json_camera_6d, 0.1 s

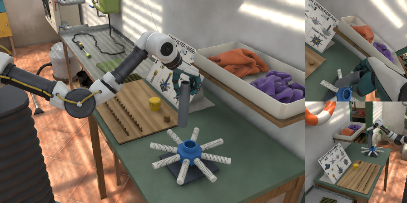R 115 -40 1084, 1 85 53, 89 -25 38, 31, tips 15 23 124, 21 69 125, 4 70 126, -13 62 121, -28 65 109. Base. Camera 832, -1 -85 -53
{"arm": {"position": [0.115, -0.040, 1.084], "rotation": [-0.456, -0.463, 0.760, 0.890, -0.249, 0.382], "gripper": 0.031, "thumb": [0.015, 0.023, 0.124], "index": [0.021, 0.069, 0.125], "middle": [0.004, 0.070, 0.126], "ring": [-0.013, 0.062, 0.121], "little": [-0.028, 0.065, 0.109]}, "base": [0.000, 0.000, 0.000]}

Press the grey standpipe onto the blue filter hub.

{"arm": {"position": [0.130, -0.012, 1.036], "rotation": [-0.454, -0.464, 0.761, 0.891, -0.249, 0.380], "gripper": 0.017, "thumb": [0.018, 0.051, 0.115], "index": [0.020, 0.052, 0.120], "middle": [0.004, 0.060, 0.123], "ring": [-0.013, 0.062, 0.121], "little": [-0.028, 0.065, 0.109]}, "base": [0.000, 0.000, 0.000]}
